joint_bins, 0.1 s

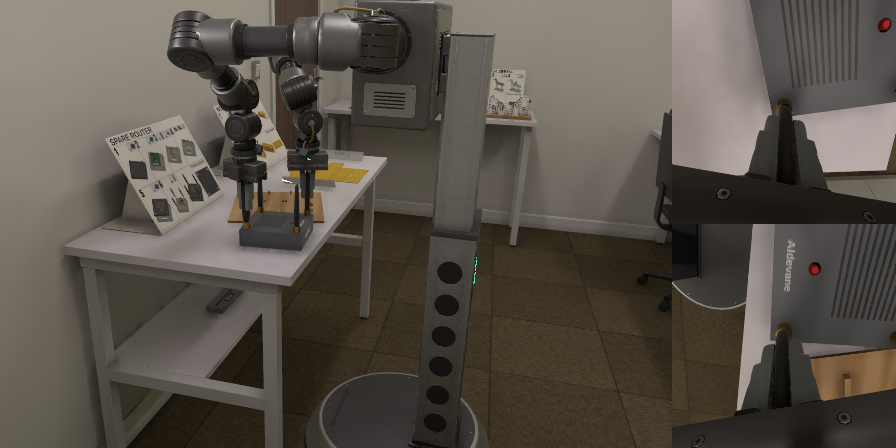R joints 84 -3 -118 121 -69 -19 97, 308 -43 116, 0 0 -100, 91 41 0, 11. L joints 92 10 -125 109 -56 -9 -99, 428 111 116, 0 0 -100, -97 25 0, 11. Torso joints 856. Base. Camera -197 1456 596, 25 -91 -34, -96 -28 2

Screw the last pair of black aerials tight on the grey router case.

126 129 130 128 125 127 167 0 129 127 126 128 130 129 88 0 128 128 128 128
